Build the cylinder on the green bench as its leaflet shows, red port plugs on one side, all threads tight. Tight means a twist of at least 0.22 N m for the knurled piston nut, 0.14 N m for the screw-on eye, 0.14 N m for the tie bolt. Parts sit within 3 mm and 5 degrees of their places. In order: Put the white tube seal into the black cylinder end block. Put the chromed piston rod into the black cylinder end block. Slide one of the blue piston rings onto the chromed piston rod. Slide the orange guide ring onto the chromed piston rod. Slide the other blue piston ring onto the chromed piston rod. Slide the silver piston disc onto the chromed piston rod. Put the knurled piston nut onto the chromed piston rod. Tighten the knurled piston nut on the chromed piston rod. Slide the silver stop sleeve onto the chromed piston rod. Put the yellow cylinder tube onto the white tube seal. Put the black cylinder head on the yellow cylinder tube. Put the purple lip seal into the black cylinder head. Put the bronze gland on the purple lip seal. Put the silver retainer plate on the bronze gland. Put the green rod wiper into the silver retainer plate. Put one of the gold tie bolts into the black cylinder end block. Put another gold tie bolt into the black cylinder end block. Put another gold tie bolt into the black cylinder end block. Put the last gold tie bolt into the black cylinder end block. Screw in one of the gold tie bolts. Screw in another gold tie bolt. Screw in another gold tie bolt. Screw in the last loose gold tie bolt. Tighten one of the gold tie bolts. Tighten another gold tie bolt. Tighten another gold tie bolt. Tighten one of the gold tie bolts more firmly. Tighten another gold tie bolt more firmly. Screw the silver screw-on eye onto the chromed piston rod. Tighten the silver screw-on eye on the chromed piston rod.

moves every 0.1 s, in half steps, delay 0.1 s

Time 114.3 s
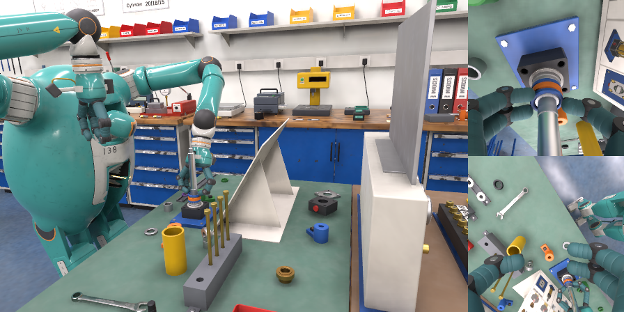C515 R421539425500600500438500578047t500467630i512531631m488531631e363495382 L463597486483593466583495444030t500526630i512480630m488478631e474505570

L500506500t500501500i500499500m500499500
L500506500t500503500i500498500m500497500
Lt500504500i500496501m500496500
Lt500505500i500494501m500494500
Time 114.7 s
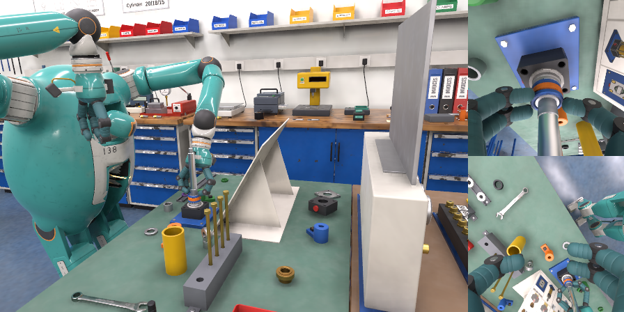C515 R421539425500600500438500578047t500467630i512531631m488531631e363495382 L463597486483593466583495444032t500527630i512479629m488477631e474505570

Lt500506501i500490501m500492500
Lt500504500
hold
Lt500500499
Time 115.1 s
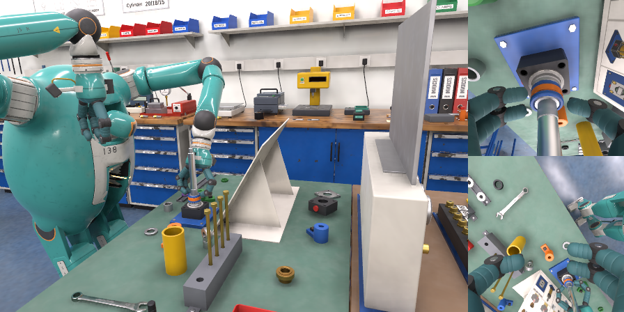C515 R421539425500600500438500578047t500467630i512531631m488531631e363495382 L463598486483593466583494444046t500533630i512471631m488470631e474505570

hold
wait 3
R504524514503488499500 L508492509501502504500
R509548530505476498500 L514482520503504510500
R513564542505466498500 L518474527
